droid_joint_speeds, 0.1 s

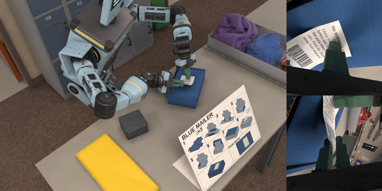R joints 120 45 -109 126 6 -43 -25, 547 -67 118, 74 55 -39, 5 53 84, 8. L joints 115 22 -85 94 -103 78 43, 560 22 92, 22 -21 -95, 51 86 -7, 0. Torso joints 366. Base. Camera 881 -1135 1188, -33 61 -72, 92 39 -9

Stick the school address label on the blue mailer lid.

[0.03, 0.17, -0.02, 0.17, 0.00, 0.00, -0.04, 0.92, 0.00, 0.00, 0.00, 0.00, 0.00, 0.00, 0.00, 1.00, 0.000, 0.000, 0.000, 0.00]
